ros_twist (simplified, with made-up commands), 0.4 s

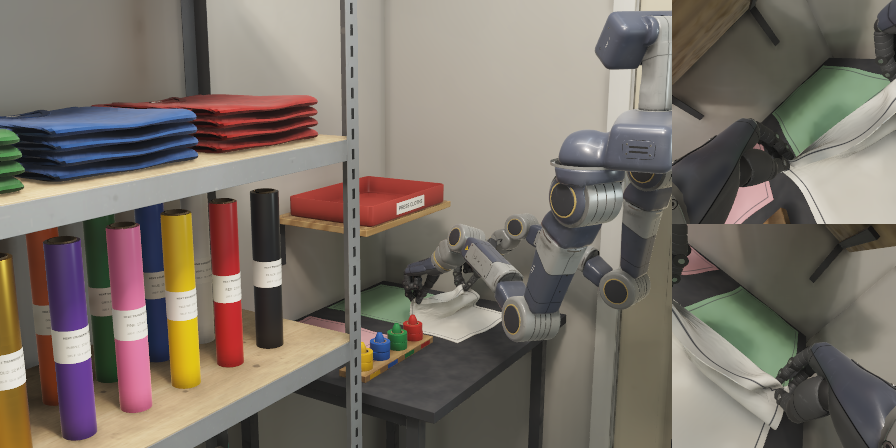R 576 -256 820, 19 0 -98, 98 0 19, 0, tips 15 43 122, 23 58 126, 1 55 125, -10 43 56, -22 42 51. L 585 -45 837, 19 -3 -98, -97 17 -19, 0, tips 12 -52 123, 22 -61 126, 6 -65 123, -10 -43 56, -22 -42 51. Base. Camera -461 1659 1490, 59 -77 -22, -80 -61 -2

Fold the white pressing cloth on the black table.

right_twist: {linear: {x: 0.062, y: -0.002, z: -0.010}, angular: {x: -0.02, y: -0.08, z: 0.00}}
right_gripper: {position: 0.000}
right_thumb: {thumb_x: 0.000, thumb_y: 0.000, thumb_z: 0.000}
right_index: {index_x: 0.000, index_y: 0.000, index_z: 0.000}
right_middle: {middle_x: 0.000, middle_y: 0.000, middle_z: 0.000}
right_ring: {ring_x: 0.000, ring_y: 0.000, ring_z: 0.000}
right_little: {little_x: 0.000, little_y: 0.000, little_z: 0.000}
left_twist: {linear: {x: 0.095, y: -0.013, z: -0.009}, angular: {x: -0.02, y: -0.08, z: 0.00}}
left_gripper: {position: 0.000}
left_thumb: {thumb_x: 0.000, thumb_y: 0.000, thumb_z: 0.000}
left_index: {index_x: 0.000, index_y: 0.000, index_z: 0.000}
left_middle: {middle_x: 0.000, middle_y: 0.000, middle_z: 0.000}
left_ring: {ring_x: 0.000, ring_y: 0.000, ring_z: 0.000}
left_little: {little_x: 0.000, little_y: 0.000, little_z: 0.000}
cmd_vel: {linear: {x: 0.000, y: 0.000}, angular: {z: 0.000}}
